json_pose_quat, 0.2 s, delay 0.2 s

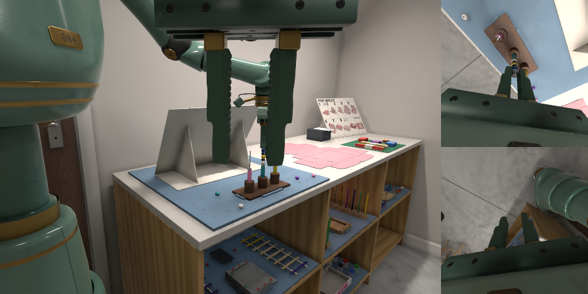R 417 -168 1102, 0 0 -100, -100 -8 0, 26. L 419 474 965, 0 1 -100, -4 100 1, 12. Base. Camera 430 -345 1142, -18 96 -23, 98 18 0
{"right": {"position": [0.417, -0.168, 1.102], "rotation": [0.002, 0.734, -0.680, 0.000], "gripper": 0.026}, "left": {"position": [0.419, 0.474, 0.965], "rotation": [0.002, -0.020, 1.000, 0.003], "gripper": 0.012}, "base": [0.000, 0.000, 0.000]}

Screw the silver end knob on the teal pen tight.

{"right": {"position": [0.417, -0.169, 1.102]}, "left": {"position": [0.419, 0.474, 0.966], "rotation": [0.001, -0.019, 1.000, 0.003], "gripper": 0.027}}
